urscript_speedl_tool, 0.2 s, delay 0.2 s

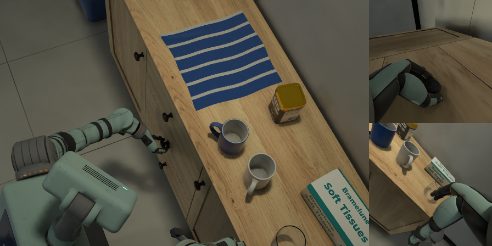R 180 1249 238, 0 100 0, 91 0 41, 81, tips 13 -10 103, 18 89 104, 3 90 105. L 58 1779 742, 70 64 31, -41 0 91, 19, tips 12 -20 104, 18 -56 105, 3 -48 105. Camera 2200, 7 90 42, 100 -8 0

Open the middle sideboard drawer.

speedl(in_tool([0.000, 0.000, 0.000, 0.00, 0.00, 0.00]), a=5) # right
rq_move(0) # right
set_thumb([0.000, 0.000, 0.000]) # right
set_index([0.000, 0.000, 0.000]) # right
set_middle([0.000, 0.000, 0.000]) # right
speedl(in_tool([0.016, 0.002, -0.016, 0.00, 0.00, 0.00]), a=5) # left
rq_move(246) # left
set_thumb([0.000, -0.010, -0.010]) # left
set_index([0.003, 0.004, -0.005]) # left
set_middle([0.000, 0.005, -0.005]) # left
